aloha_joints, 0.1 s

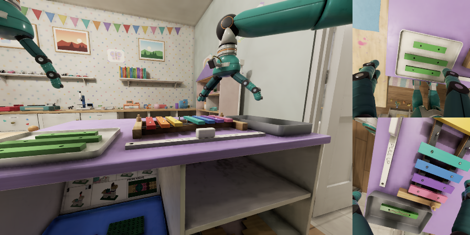R joints 125 96 -79 107 106 -94 24, 489 -346 881, 0 0 -100, 96 27 0, 126, tips 0 -101 126, 12 102 129, -12 103 129. L joints 125 68 -65 92 -77 106 -34, 546 193 928, 0 0 -100, 0 -100 0, 126, tips 0 75 145, 12 -74 147, -12 -74 147. Torso joints 299. Camera 171 -35 882, 92 -38 -13, -38 -93 0
[2.185, 1.183, -1.136, 1.614, -1.344, 1.841, -0.593, 1.00, 0.000, 0.075, 0.145, 0.012, -0.074, 0.147, -0.012, -0.074, 0.147, 2.180, 1.674, -1.382, 1.866, 1.852, -1.642, 0.417, 1.00, 0.000, -0.101, 0.126, 0.012, 0.102, 0.129, -0.012, 0.103, 0.129, 0.299]

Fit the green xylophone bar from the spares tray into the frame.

[2.169, 1.229, -1.128, 1.608, -1.349, 1.850, -0.649, 1.00, 0.000, 0.075, 0.145, 0.012, -0.074, 0.147, -0.012, -0.074, 0.147, 2.187, 1.600, -1.356, 1.898, 1.856, -1.645, 0.431, 1.00, 0.000, -0.102, 0.126, 0.012, 0.102, 0.129, -0.012, 0.103, 0.129, 0.299]
